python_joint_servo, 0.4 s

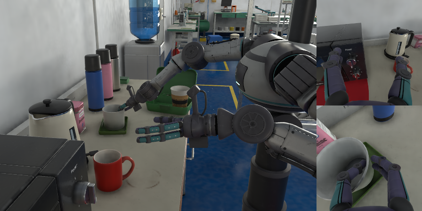R joints 85 23 34 48 38 25 36, 545 -303 67, 75 -29 -60, -46 -88 -14, 7, tips 0 -9 96, 8 8 97, -8 9 97. L joints 128 126 59 139 52 28 -75, 313 331 298, 98 -12 -15, -14 -98 -14, 83, tips 0 50 96, 8 -49 97, -8 -49 97. Torso joints 430. Camera 237 783 515, 13 -92 -36, -99 -14 0
right.servo_j([1.478, 0.402, 0.598, 0.844, 0.669, 0.431, 0.623])
right.gripper.move(0.007)
right.move_thumb(0.000, -0.009, 0.096)
right.move_index(0.008, 0.008, 0.097)
right.move_middle(-0.008, 0.009, 0.097)
left.servo_j([2.239, 2.195, 1.022, 2.435, 0.914, 0.480, -1.307])
left.gripper.move(0.083)
left.move_thumb(0.000, 0.050, 0.096)
left.move_index(0.008, -0.049, 0.097)
left.move_middle(-0.008, -0.049, 0.097)
torso.move(0.430)

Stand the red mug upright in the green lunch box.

right.servo_j([1.550, 0.445, 0.600, 0.976, 0.627, 0.490, 0.649])
right.gripper.move(0.019)
right.move_thumb(0.000, -0.017, 0.096)
right.move_index(0.008, 0.016, 0.097)
right.move_middle(-0.008, 0.016, 0.097)
